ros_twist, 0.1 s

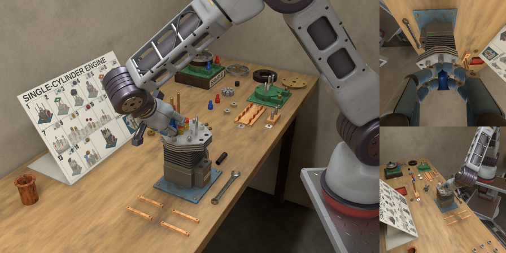R 758 -135 225, -36 -60 -72, 84 -54 3, 0, tips 18 -7 146, 18 6 146, -18 15 146, -18 -14 145. Base. Camera 755 753 761, -5 -85 -52, -100 6 0

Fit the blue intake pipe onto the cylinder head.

twist: {linear: {x: 0.001, y: 0.006, z: -0.043}, angular: {x: 0.00, y: 0.00, z: 0.00}}
gripper: {position: 0.000}
thumb: {thumb_x: 0.000, thumb_y: 0.000, thumb_z: 0.000}
index: {index_x: 0.000, index_y: 0.000, index_z: 0.000}
middle: {middle_x: 0.000, middle_y: 0.000, middle_z: 0.000}
ring: {ring_x: 0.000, ring_y: 0.000, ring_z: 0.000}
cmd_vel: {linear: {x: 0.000, y: 0.000}, angular: {z: 0.00}}
